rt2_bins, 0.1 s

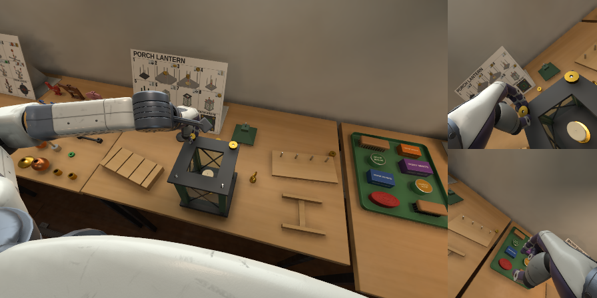R 415 -406 1107, 0 0 -100, 100 -2 0, 22, tips 15 21 124, 15 73 125, 6 43 74, -10 40 66, -21 40 59. L 460 202 984, 0 0 -100, -100 4 0, 17, tips 17 -31 124, 24 -62 125, 6 -64 125, -10 -40 64, -21 -39 57. Base. Head 14 55. Camera 119 18 1455, 56 14 -82, 24 -97 0

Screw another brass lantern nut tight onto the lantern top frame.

0 128 128 128 128 128 128 196 128 128 128 128 128 128 128 128 128 128 128 128 128 128 128 128 128 128 129 128 93 251 127 129 129 128 128 128 128 128 128 128 128 128 128 128 127 128 128 128 128 128
